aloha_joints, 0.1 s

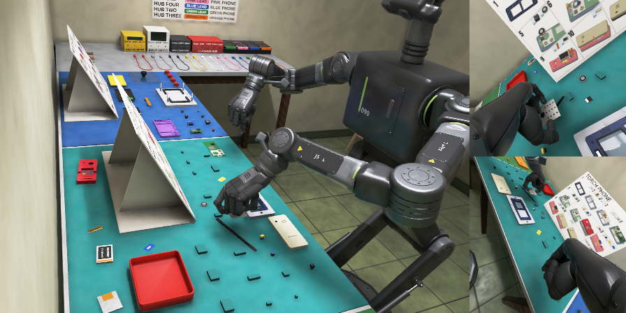R joints 4 63 5 133 71 -75 3, 358 -283 99, 0 1 -100, 82 57 0, 0, tips 21 44 80, 17 48 125, 6 43 75, -10 40 66, -22 39 60. L joints 79 30 -89 101 41 -76 75, 529 78 42, 0 2 -100, -100 2 1, 22, tips 17 -20 107, 17 -72 108, 6 -43 69, -10 -41 61, -21 -40 55. Torso joints 279. Base. Camera 908 790 634, -39 -79 -47, -92 39 12
[1.376, 0.530, -1.558, 1.762, 0.718, -1.319, 1.317, 0.23, 0.017, -0.020, 0.107, 0.017, -0.072, 0.108, 0.006, -0.043, 0.069, -0.010, -0.041, 0.061, -0.021, -0.040, 0.055, 0.069, 1.094, 0.082, 2.313, 1.234, -1.313, 0.061, 0.00, 0.021, 0.044, 0.080, 0.017, 0.048, 0.125, 0.006, 0.043, 0.075, -0.010, 0.040, 0.066, -0.022, 0.039, 0.060, 0.279, 0.000, 0.000, 0.000]

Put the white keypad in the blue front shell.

[1.356, 0.446, -1.560, 1.815, 0.683, -1.421, 1.411, 0.08, 0.017, -0.023, 0.106, 0.018, -0.068, 0.107, 0.006, -0.043, 0.069, -0.010, -0.041, 0.061, -0.021, -0.040, 0.055, 0.068, 1.094, 0.082, 2.314, 1.234, -1.312, 0.061, 0.00, 0.021, 0.044, 0.081, 0.016, 0.048, 0.125, 0.006, 0.043, 0.075, -0.010, 0.040, 0.067, -0.022, 0.038, 0.060, 0.279, 0.000, 0.000, 0.000]
